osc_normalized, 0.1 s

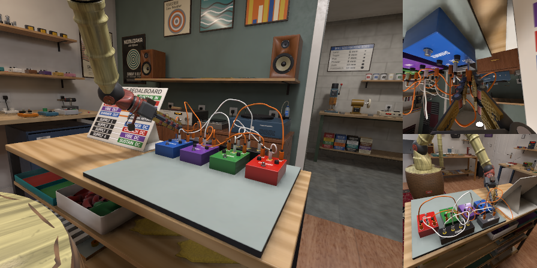R 748 348 111, 82 -35 -46, 39 92 0, 10. Camera 120 -207 253, 81 55 -20, 57 -82 4

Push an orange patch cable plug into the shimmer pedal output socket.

[0.002, -0.003, -0.002, 0.000, 0.000, 0.000, 1.00]
